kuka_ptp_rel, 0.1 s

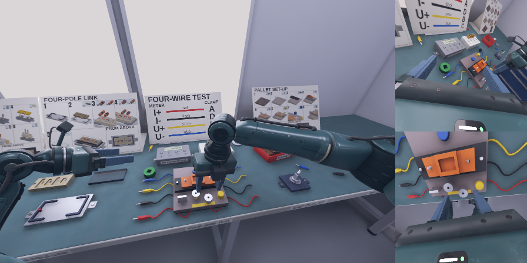R joints 90 15 -88 98 93 -86 -120, 405 29 86, -4 12 -99, 37 -92 -12, 55. L joints -10 43 34 130 -94 69 -5, 415 311 165, 72 -56 -40, -48 -83 28, 110. Torso joints 246. Base. Camera 118 15 458, 85 14 -51, 17 -99 0

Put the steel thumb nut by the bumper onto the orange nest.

R: PTP_REL {A1 0.28, A2 -0.81, A3 -0.21, A4 0.20, A5 -0.71, A6 -1.34, A7 -9.88}
